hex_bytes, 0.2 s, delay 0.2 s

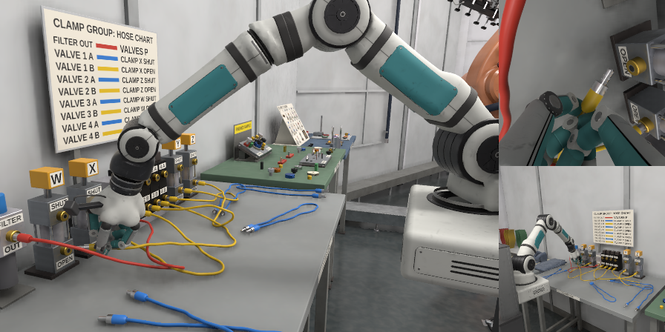R -292 337 712, -37 92 11, 6 -10 99, 9, tips 0 -5 141, -20 7 93, 15 21 146, 4 6 148, 12 5 123. Base. Camera 393, 0 22 98, 100 -1 0

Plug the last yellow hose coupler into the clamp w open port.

7FF7EB80A7AF7E78EEF548008237F48008008008008008008008008008298027E6800800800
